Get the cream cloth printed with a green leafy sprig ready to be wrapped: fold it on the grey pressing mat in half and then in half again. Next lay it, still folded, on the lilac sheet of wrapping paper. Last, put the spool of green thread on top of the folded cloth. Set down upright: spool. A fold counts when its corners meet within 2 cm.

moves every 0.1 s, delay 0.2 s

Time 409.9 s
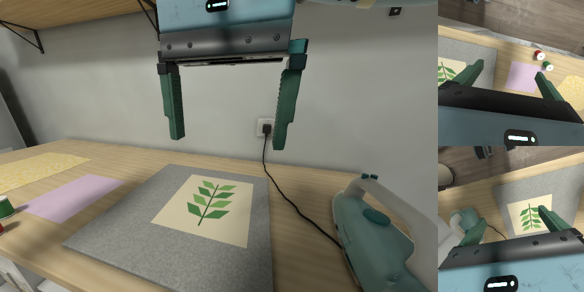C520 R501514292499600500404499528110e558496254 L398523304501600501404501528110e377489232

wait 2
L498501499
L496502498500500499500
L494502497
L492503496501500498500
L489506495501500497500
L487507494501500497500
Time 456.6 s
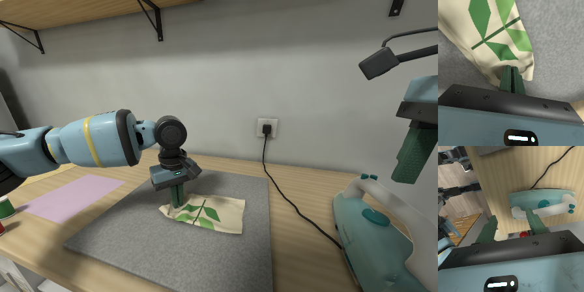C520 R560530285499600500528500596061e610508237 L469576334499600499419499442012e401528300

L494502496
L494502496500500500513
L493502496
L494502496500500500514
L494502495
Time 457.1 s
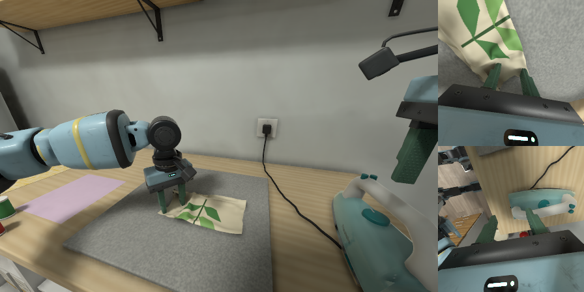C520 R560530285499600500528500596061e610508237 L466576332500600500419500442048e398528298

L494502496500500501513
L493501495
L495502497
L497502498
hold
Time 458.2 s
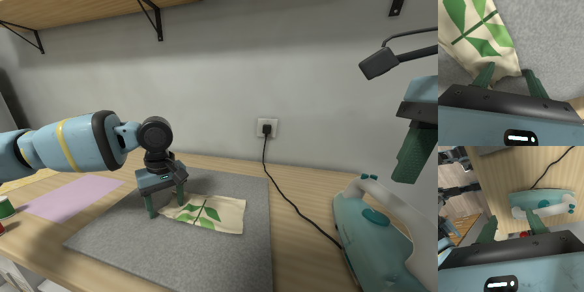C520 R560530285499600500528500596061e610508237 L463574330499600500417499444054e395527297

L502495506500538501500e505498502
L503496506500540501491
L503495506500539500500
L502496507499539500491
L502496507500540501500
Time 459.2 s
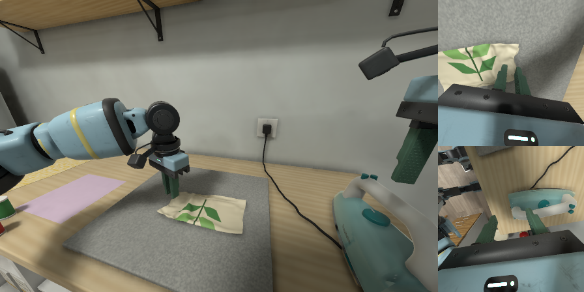C520 R560529285499600500528500596061e610508237 L466568336500600501429499570010e400529300

L506505499499523500500e504501502
L502502500
hold
hold
L500508500
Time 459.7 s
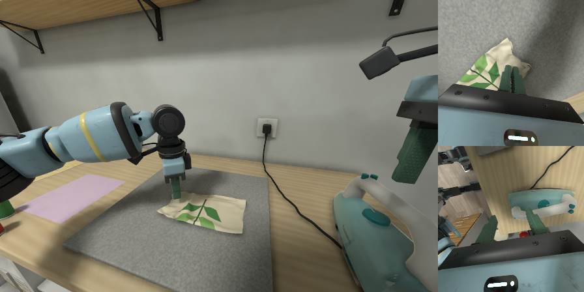C520 R561529285499600500528500596061e610508237 L469570337500600501464499593004e402530301

L499515499
L499516499
L499512500
L500506500
hold
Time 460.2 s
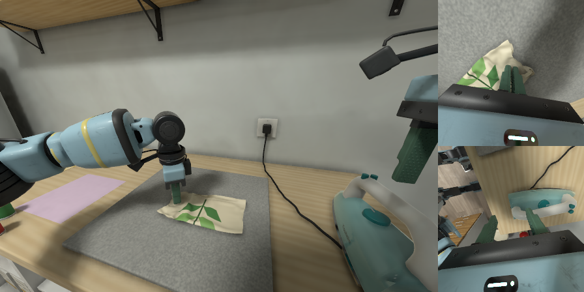C520 R561529285499600500528500596061e610508237 L469575336500600501464499593004e401533301

L500501500
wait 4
L500502500
hold
L500502500501500500511
L499502503
L498502505500500500523
L498502506
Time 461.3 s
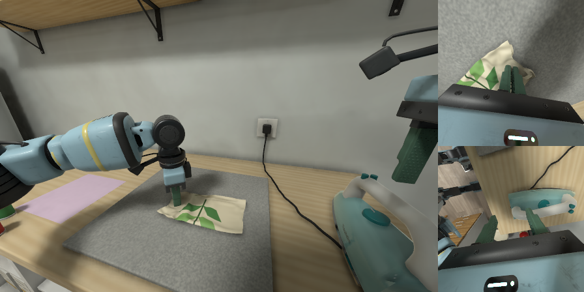C520 R561529285499600500528500596061e610508237 L468576337500600502464498593015e401533301

L498502506500500501512
L497502507500500501500
L498502506500500500513
L497502508
L497502507500500500511
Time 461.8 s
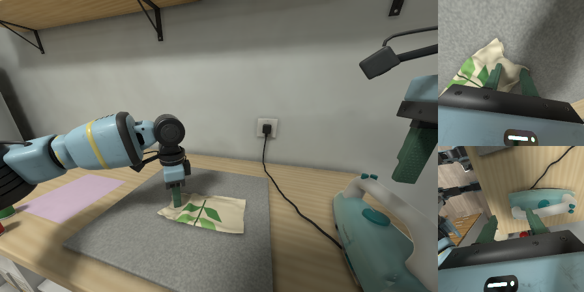C520 R561529285499600500528500596061e610508237 L467576340500600501464499593051e401534301

L497502507
L498502506
L498502505501500501500
hold
hold
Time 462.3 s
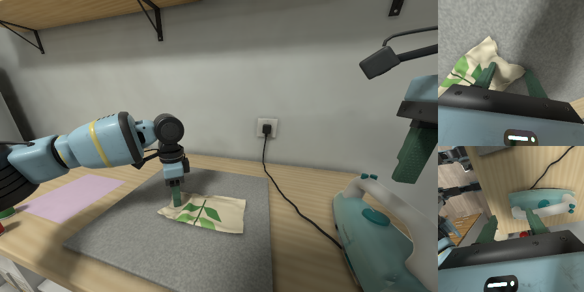C520 R561529285499600500528500596061e610508237 L466576343500600501464500593062e402534302

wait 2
L501493500501502501490
L502485499501505501490
L506485495501514500490
L510491491500523500463
L512496489500527500500e504498501
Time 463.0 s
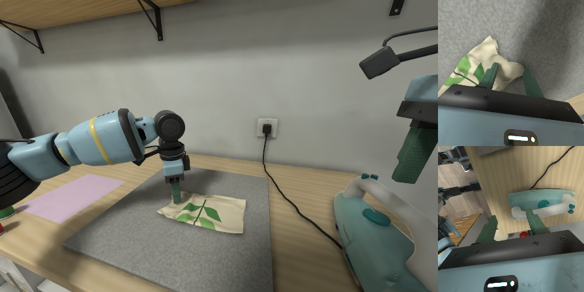C520 R561529285499600500528500596061e610508237 L467572342500600501470499595048e403532302

L512499489500527500474e503499501
L510505490500522500500e502502501
L507511492500516500500e500504501
L503514495499509500500
L501512498
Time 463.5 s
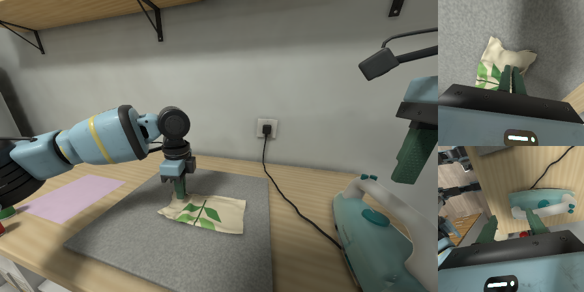C520 R561529285499600500528500596061e610508237 L473572337500600502515498599005e405533303

L500508499500500500500
L500503500500500500497
hold
hold
L500501501500500500507
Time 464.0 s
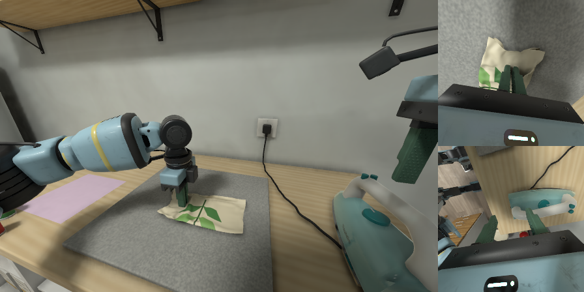C520 R561529285499600500528500596061e610508237 L473576336501600501520499598000e404535303

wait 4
L499502500
hold
hold
L500502502500499501512
L501502504
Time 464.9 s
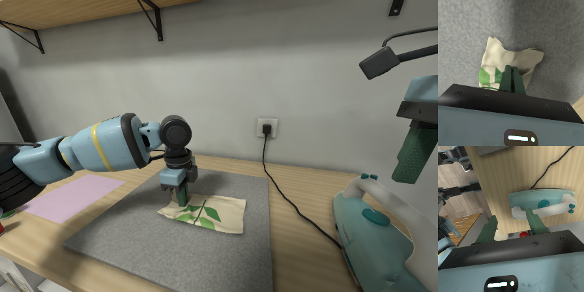C520 R561529285499600500528500596061e610508237 L473576336501600501520498598003e404535303

L501502506500500500516
L501502507
L501502507500500500512
L501502508
L501502507500500500512
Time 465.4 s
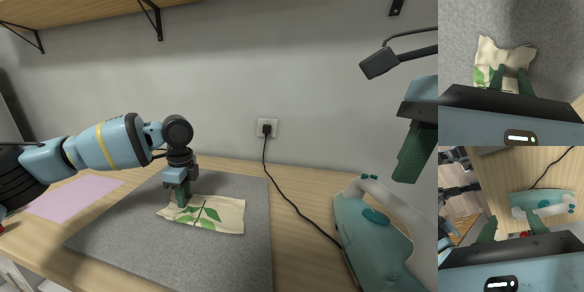C520 R561529285499600500528500596061e610508237 L474576339501600501519499598039e406535304

L501502507
L501502505
hold
hold
hold
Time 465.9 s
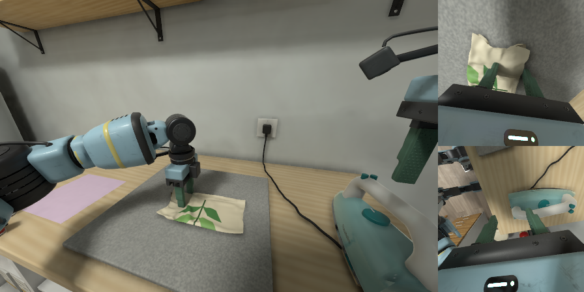C520 R561529285499600500528500596061e610508237 L474576342501600501520499598052e408535304

L499492501501499500490
L497484500501496500490
L496485498500483500494
L494492497499469499493e495495497
L493496497499462499500e493494496
